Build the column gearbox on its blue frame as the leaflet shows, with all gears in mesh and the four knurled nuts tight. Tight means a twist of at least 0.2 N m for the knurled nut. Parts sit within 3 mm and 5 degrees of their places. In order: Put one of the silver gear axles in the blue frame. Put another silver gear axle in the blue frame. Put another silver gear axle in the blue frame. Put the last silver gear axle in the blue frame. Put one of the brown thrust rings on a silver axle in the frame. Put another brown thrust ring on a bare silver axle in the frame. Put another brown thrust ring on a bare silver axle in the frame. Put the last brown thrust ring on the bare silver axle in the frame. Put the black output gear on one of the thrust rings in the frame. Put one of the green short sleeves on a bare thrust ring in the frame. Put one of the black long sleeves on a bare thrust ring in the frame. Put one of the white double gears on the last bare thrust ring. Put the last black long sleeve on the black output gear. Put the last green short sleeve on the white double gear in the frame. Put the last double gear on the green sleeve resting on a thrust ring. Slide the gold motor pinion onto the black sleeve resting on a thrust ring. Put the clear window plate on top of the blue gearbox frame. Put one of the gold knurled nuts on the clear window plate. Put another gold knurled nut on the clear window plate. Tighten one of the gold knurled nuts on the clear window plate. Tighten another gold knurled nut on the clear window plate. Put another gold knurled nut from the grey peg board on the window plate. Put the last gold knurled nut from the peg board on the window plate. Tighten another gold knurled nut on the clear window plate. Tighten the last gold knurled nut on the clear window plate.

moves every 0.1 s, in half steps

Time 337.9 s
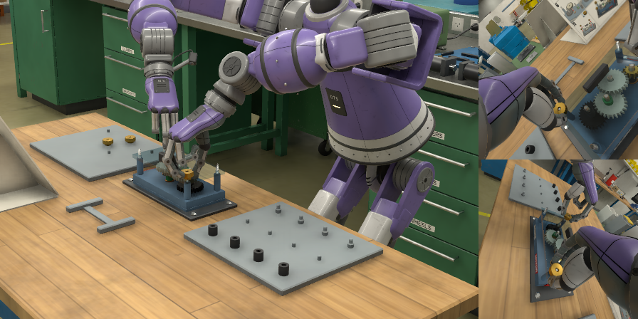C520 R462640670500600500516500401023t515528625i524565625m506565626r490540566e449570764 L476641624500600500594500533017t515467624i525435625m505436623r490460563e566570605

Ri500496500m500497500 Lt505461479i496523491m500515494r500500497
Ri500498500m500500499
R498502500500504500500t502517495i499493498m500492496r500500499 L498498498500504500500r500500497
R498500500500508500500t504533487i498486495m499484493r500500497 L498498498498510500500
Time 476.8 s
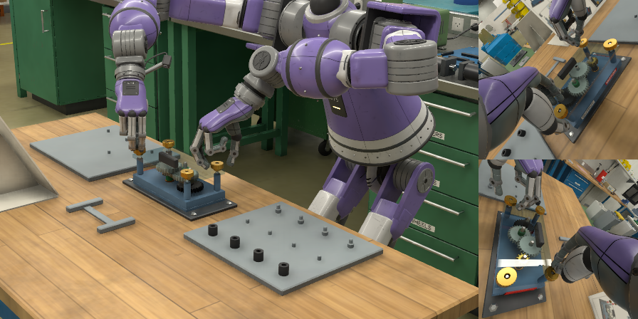C520 R447639657499600498508498400000t514553619i522557624m502552623r490541557e447576754 L491640636500600500597500524037t515479625i524428625m506427625r490460566e577582601

R499516506504522500500r500501499
R501516506504522500500t504514492i499486495m503493496r500501499
R501516506504518500500t503510495i499488496m503495497r500501500
R501516508504512500500t502505498i500491497m503497498r500500501
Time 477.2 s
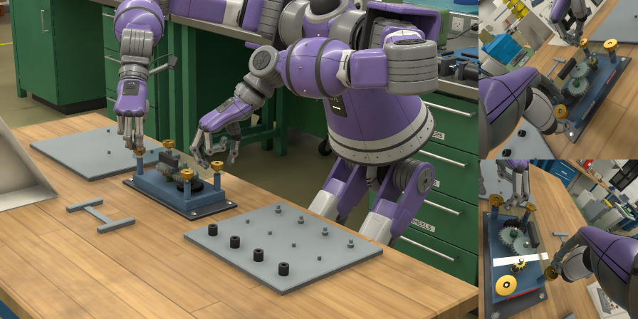C520 R447639657499600498494498400000t515554618i523557625m503550623r490543556e448573754 L490640636500600500597500524037t515479625i524428625m506427625r490460566e577581601

R505516508504506498500t501500500i499493498m502498499r500499502
Rt499495503i499495499m501500501r500499503
Rt499492504i499497499m501502501r500499503
Rr500499504
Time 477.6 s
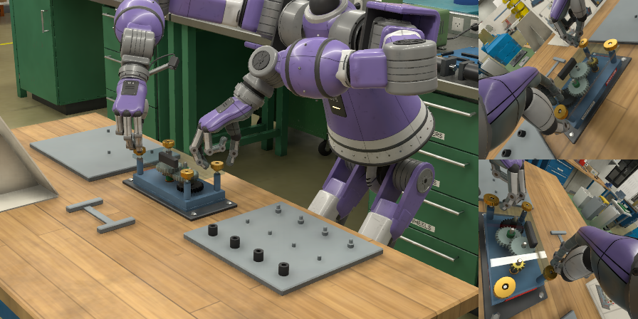C520 R446639657499600498490498400000t517554619i524559626m506551623r490542558e448573754 L490640636500600500597500524037t515479625i524428625m506427625r490460566e577581601

R500500500500500500500m501501500
hold
Rt498494502i498495499r500500501
Rt498497501i498495499
R500500500500500500500t499498501i498494499m500499500
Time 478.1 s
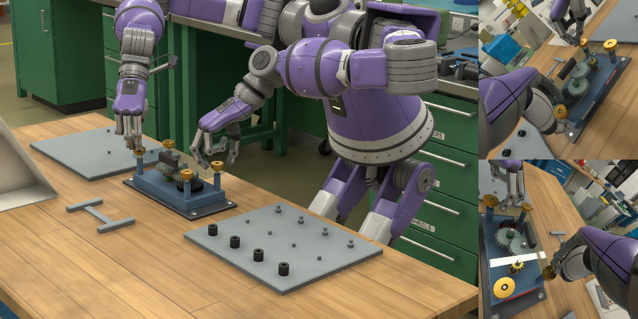C520 R446638657499600498490498401000t517551620i524559626m506551623r490541562e448573754 L490640636500600500597500524037t515479625i524428625m506427625r490460566e578581601

Rt498496502i499496499m500501501
hold
Ri499495498m500501500
hold
R502506502502496500500t499494502i500497499m500502500r500500501
R507516505504488500500t498485503i500504499m500510501r500499502
R507520507504478500500t498475504i500510500m500517502r500499504
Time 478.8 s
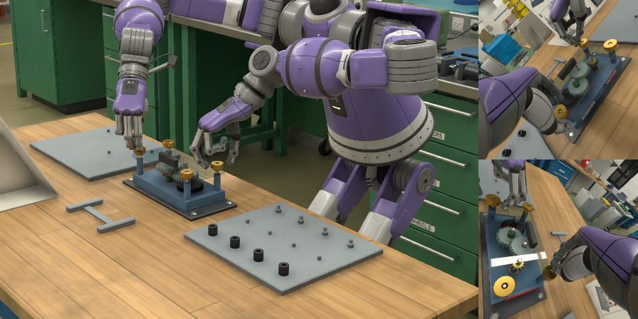C520 R446638657499600499494499400000t517551620i524559625m506552623r490541563e448573754 L490640636500600500597500524037t515479625i524428625m506427625r490460566e577581601

R507520507504468498500t498472504i500511500m501518502
R505516506504454500500t499466506m501514502
R499518506504440500500t500467505i500504500
R497518506502436500500t500467504m500502500
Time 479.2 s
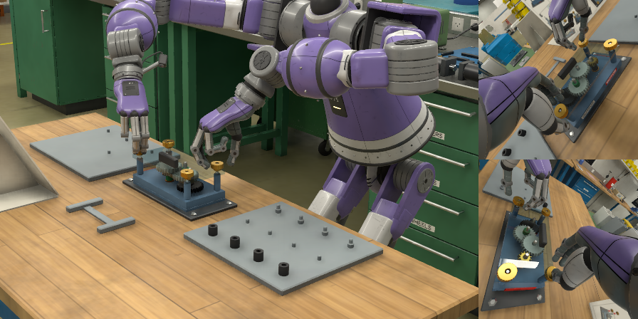C520 R447639657499600499526499403015t516540620i524570625m507570625r490540566e447579752 L491640636500600500597500524037t515479625i524428625m506427625r490460566e578581601

R497518508502446500500t499470505i500499500m500499500e499528476
R497516510502460500500t499487505i500495500m500494500e500518478
R495516513502472500500t499490505m500495500
R493516513502484500500t499491505i500495500m500495500
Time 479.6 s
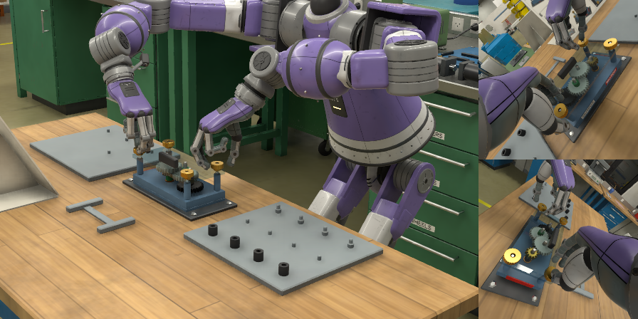C520 R448639657499600499552499415014t516539620i524568625m507567626r490540566e447583748 L491640636500600500597500524037t515479625i524428625m506427625r490460566e577582601

R495516507t499490505i500495500m500494500
Rt499490505i500495500
Rt499490505i500494500m500494500
Rt499491505i500494500m500494500
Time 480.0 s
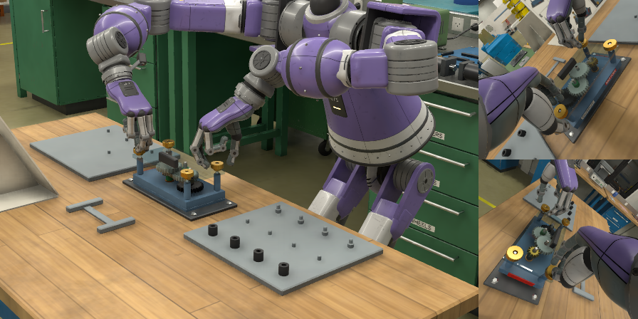C520 R447638657500600499556499417003t516543620i524561626m507560626r490540566e447584747 L491640636500600500597500524037t515479625i524428625m506427625r490460566e577582601

Rt499492504i499499500m500494500
Rt499494503m500499499
R496520504502502500500t499495503i499501499
R496520504502506500500t499496503
